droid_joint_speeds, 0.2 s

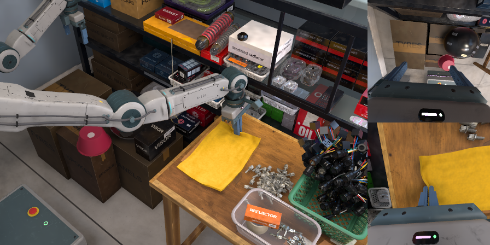R joints 61 26 26 3 -85 64, 738 -599 23, 1 -17 -98, -100 -5 0, 3. L joints 48 0 68 0 -116 0, 726 240 81, 0 0 -100, 0 -100 0, 110. Torso joints 633. Camera -96 -1052 977, 55 46 -70, 64 -77 -1

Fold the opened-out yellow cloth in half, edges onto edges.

[-0.39, 0.18, 1.05, 0.28, -0.70, 0.00, 1.00, -0.01, 0.01, 0.03, 0.01, -0.01, 0.00, 0.00, 0.001]
